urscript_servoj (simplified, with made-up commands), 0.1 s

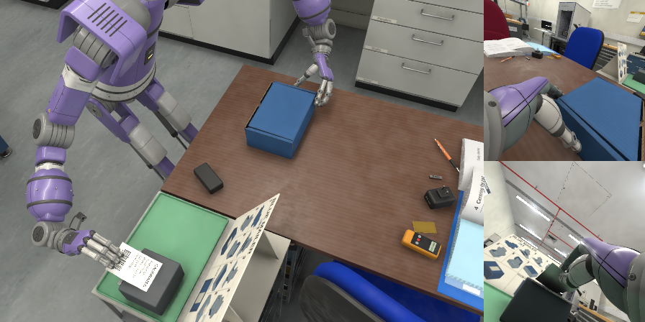R joints -7 25 49 73 -17 66 60, 282 -559 855, 94 1 -34, 34 1 94, 0, tips 16 43 123, 21 54 125, 4 52 126, -12 49 121. L joints -55 139 17 76 44 48 95, 495 210 808, -33 -63 -70, -89 47 0, 94, tips 15 8 124, 21 -101 126, 4 -101 126, -13 -102 122. Torso joints 410. Base. Camera 768 -764 1771, -29 52 -80, 90 44 -4
right: servoj([-0.1180, 0.4424, 0.8618, 1.2665, -0.2931, 1.1540, 1.0431])
right: rq_move(255)
right: set_thumb([0.016, 0.043, 0.123])
right: set_index([0.021, 0.054, 0.125])
right: set_middle([0.004, 0.052, 0.126])
right: set_ring([-0.012, 0.049, 0.121])
left: servoj([-0.9516, 2.4317, 0.2988, 1.3345, 0.7632, 0.8394, 1.6658])
left: rq_move(6)
left: set_thumb([0.015, 0.008, 0.124])
left: set_index([0.021, -0.101, 0.126])
left: set_middle([0.004, -0.101, 0.126])
left: set_ring([-0.013, -0.102, 0.122])
set_torso([0.410])
set_base([0.000, 0.000, 0.0000])

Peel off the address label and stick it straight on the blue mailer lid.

right: servoj([-0.1433, 0.4384, 0.8790, 1.3161, -0.2878, 1.1279, 1.0633])
right: rq_move(254)
right: set_thumb([0.017, 0.060, 0.116])
right: set_index([0.020, 0.044, 0.121])
right: set_middle([0.005, 0.047, 0.123])
right: set_ring([-0.012, 0.048, 0.120])
left: set_ring([-0.013, -0.101, 0.122])
set_base([0.000, 0.000, 0.0003])
